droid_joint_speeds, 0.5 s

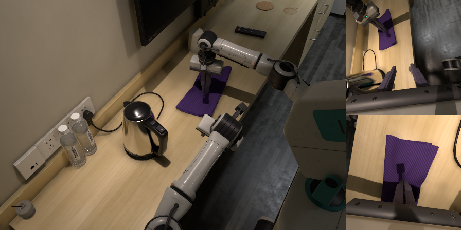R joints 97 35 -89 38 -91 97 -98, 613 -405 767, 1 0 -100, 98 19 1, 3. L joints 104 13 -75 104 -94 81 5, 426 -105 890, 34 -41 -85, -94 -8 -34, 51. Torso joints 127. Camera 151 481 1739, 39 -53 -75, -84 -54 -5

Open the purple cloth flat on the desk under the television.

[0.00, 0.03, 0.00, 0.06, 0.00, 0.01, -0.03, 0.99, 0.00, 0.00, 0.00, 0.00, 0.00, 0.00, 0.00, 0.60, 0.000]
